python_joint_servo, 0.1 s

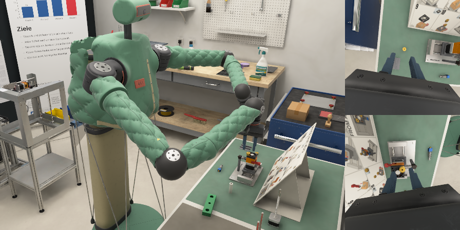R joints 67 21 -73 103 -110 102 155, 713 64 161, 0 0 -100, -98 -19 0, 34. L joints 71 68 -85 129 -126 72 62, 663 305 151, 42 -3 -91, -8 -100 0, 39. Torso joints 774. Base. Camera 1040 -1224 900, -46 79 -41, 86 51 1
right.servo_j([1.168, 0.373, -1.268, 1.794, -1.917, 1.783, 2.707])
right.gripper.move(0.034)
left.servo_j([1.247, 1.182, -1.487, 2.254, -2.197, 1.253, 1.080])
left.gripper.move(0.039)
torso.move(0.774)
base.move(0.000, 0.000, 0.000)

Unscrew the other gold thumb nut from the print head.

right.servo_j([1.163, 0.372, -1.267, 1.792, -1.922, 1.784, 2.735])
